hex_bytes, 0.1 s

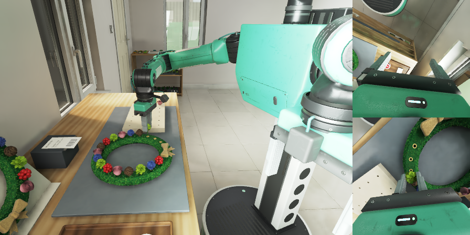R -120 398 745, 0 100 0, -32 0 -95, 28. L 193 232 225, 0 100 0, 35 0 -94, 110. Base. Camera 485, 0 43 90, 100 -1 0

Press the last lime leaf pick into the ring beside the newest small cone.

80280081C800800800FF8800800800800800800000800800800
